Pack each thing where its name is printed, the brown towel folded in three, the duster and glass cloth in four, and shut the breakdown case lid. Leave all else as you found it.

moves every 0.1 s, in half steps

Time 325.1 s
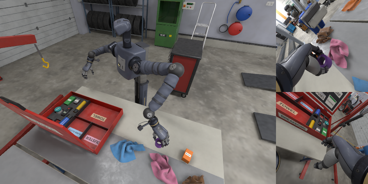C542 R373700531500600500448500415080t515499624i521594626m504594625r487595622l473593608e402668628 L537706351506600495428507569046t515486624i521425626m504424625r488431622l473429609e558608414

L405502487502504501500
L405502487502504501500
L411502490499504502500
L421504490
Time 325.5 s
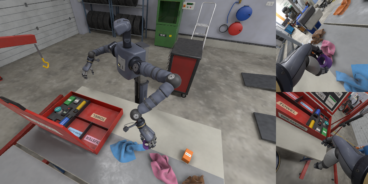C542 R373700531500600500448500415080t515499624i521594626m504594625r487595622l473593608e402668628 L514706348505600496430507572046t515486624i521425626m504424625r488431622l473429609e555623406

L441502491500502500500
L461500494500502500500
L478500498
hold
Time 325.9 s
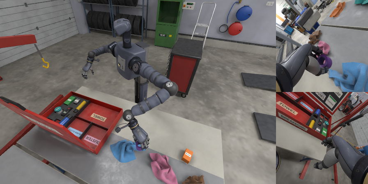C542 R373700531500600500448500415080t515499624i521594626m504594625r487595622l473593608e402668628 L504707347505600495431507572046t515486624i521425626m504424625r488431622l473429609e552633403

hold
hold
hold
B500500498
B500500492
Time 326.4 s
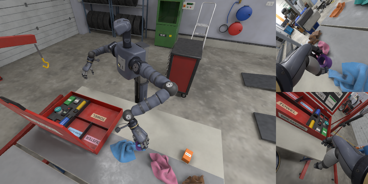C542 R373700531500600500447500415080t515499624i521594626m504594625r487595622l473593608e402668628 L504706347505600495431507572046t515486624i521425626m504424625r488431622l473429609e552633403

B500500483
B500500474
L497498500 B500500466
R500500503 B500500458
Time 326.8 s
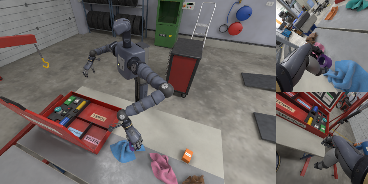C542 R373700539500600500442500419080t515499624i521594626m504594625r487595622l473593608e409668634 L491706346504600495437507577046t515486624i521425626m504424625r488431622l473429609e543633398

R500500503 L497498500 B500500450
B500500443
L497500500 B500500438
B500500433
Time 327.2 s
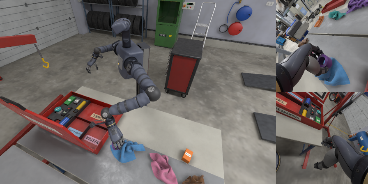C542 R377700558500600500429500430080t515499624i521594626m504594625r487595622l473593608e429669646 L460706348504600494450507587046t515486624i521425626m504424625r488431622l473429609e520634391

L499500502 B500500428
B500500423
R500500503 B500500421
L499498502500502500500 B500500419
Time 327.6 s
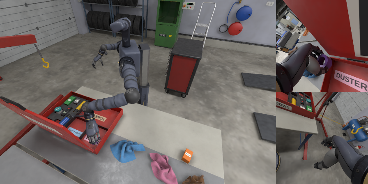C542 R387700583500600500415500448080t515499624i521594626m504594625r487595622l473593608e458669656 L420707359502600494471507596046t515486624i521425626m504424625r488431622l473429609e488634387

R502500501 B500500418
B500500418
B500500419
B500500421
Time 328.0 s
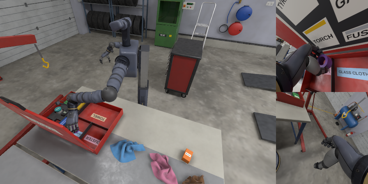C542 R404700606500600500404500470080t515499624i521594626m504594625r487595622l473593608e491669660 L381706381501600493497507600046t515486624i521425626m504424625r488431622l473429609e454634391

B500500424
B500500427
L503500500 B501500432
B501500438
